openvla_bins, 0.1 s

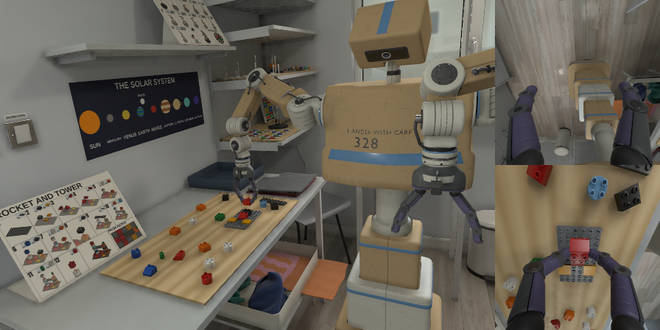R -4 142 1388, 10 96 26, 89 3 -45, 26, tips 0 -18 147, 0 24 148. L 388 137 694, 10 96 27, -87 -5 48, 126, tips 0 75 146, 0 -74 147. Base. Camera 591, -10 -96 -27

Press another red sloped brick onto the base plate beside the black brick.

129 132 130 128 128 128 21 128 128 128 128 128 128 128 128 128 128 128 128 255 128 128 128 128 128 128 128 128 128
